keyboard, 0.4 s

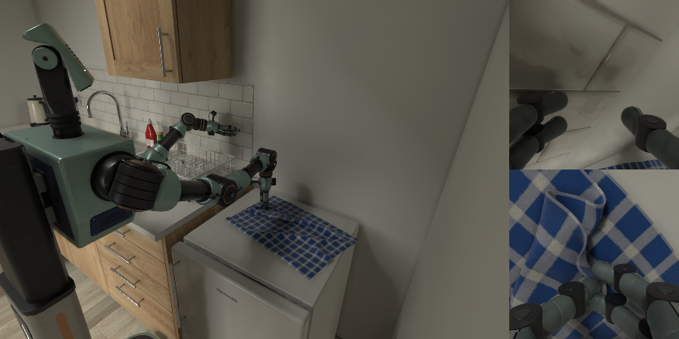R 60 650 1059, 0 100 0, -4 0 100, 0, tips 0 -4 146, 12 7 148, -12 -3 144. L -91 381 1312, 94 25 25, 34 -45 -83, 43, tips 0 31 145, 12 -29 147, -12 -30 147. Camera 683, 1 41 91, 100 -2 0

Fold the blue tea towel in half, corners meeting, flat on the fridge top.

R> r15 s1 L> x1
